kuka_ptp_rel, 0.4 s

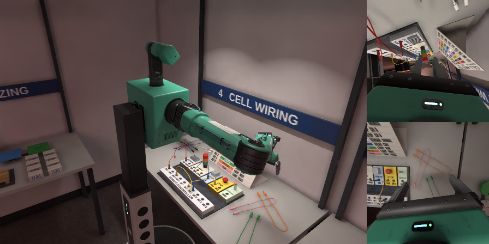R joints 72 95 -92 127 70 -54 25, 435 -455 338, 34 8 -94, 22 -98 0, 110. L joints 40 62 -70 86 128 -58 55, 510 317 189, -3 -78 -62, 89 -31 35, 26. Torso joints 879. Base. Camera -508 -1103 1089, 50 76 -42, 83 -55 -1

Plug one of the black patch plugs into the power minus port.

R: PTP_REL {A1 0.00, A2 0.11, A3 -0.01, A4 0.11, A5 -0.04, A6 0.04, A7 0.01}
L: PTP_REL {A1 2.06, A2 -12.55, A3 -3.17, A4 -30.10, A5 4.47, A6 -16.51, A7 -0.19}
